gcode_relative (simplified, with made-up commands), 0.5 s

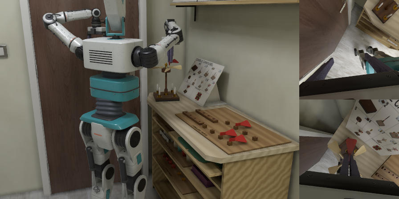R 585 -63 1123, 0 0 -100, -17 -99 0, 5. L 262 326 1201, 0 0 -100, 0 -100 0, 128. Base. Camera -1308 -1155 1492, 79 53 -29, 56 -83 -1

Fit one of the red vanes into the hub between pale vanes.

T1 G91 G1 X1.0 Y8.0 Z-14.1 A0.0 B0.1 C0.5 S0.4
